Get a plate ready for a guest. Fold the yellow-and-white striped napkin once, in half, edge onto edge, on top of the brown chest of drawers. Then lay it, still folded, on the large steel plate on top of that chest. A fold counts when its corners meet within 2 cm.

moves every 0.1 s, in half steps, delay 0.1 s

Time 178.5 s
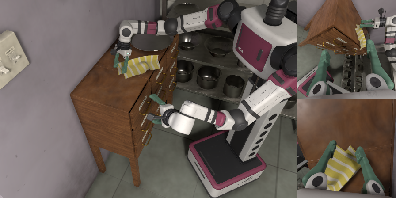C548 R456724501476594477432501574055e526677530 L502708421452547574491414549100e585701399

R496524499
R500514500501500501500
hold
R500500500
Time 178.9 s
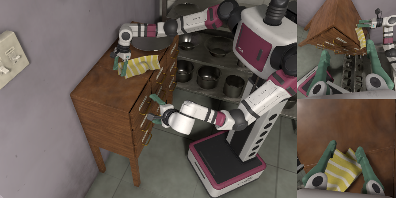C548 R455727501475594477433500574055e527678529 L502708421452547574491414549100e585701399

hold
R500500500
R504506501
R506512503500498500500
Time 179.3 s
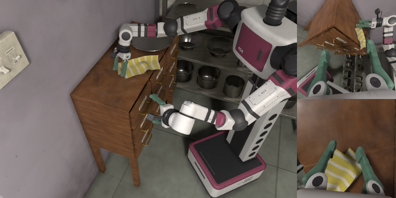C548 R455728501475594477433500574055e527678529 L502708421452547574491413549100e585701399

R508516503
R508518503500498500500
R506516503
R501512501
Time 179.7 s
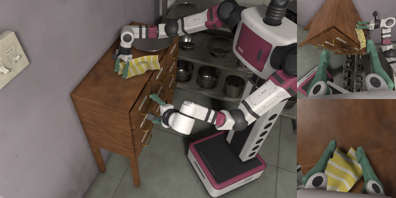C548 R457732502475594477432500573055e528680530 L502708421452547574491414549100e585701399

R500510500
R501510499
hold
hold
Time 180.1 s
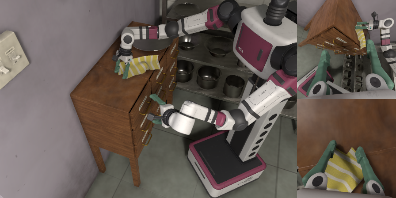C548 R457733502475594477431500573056e528681530 L503708421452547574491413549100e585701399

hold
R501506501499500499495
hold
hold
hold
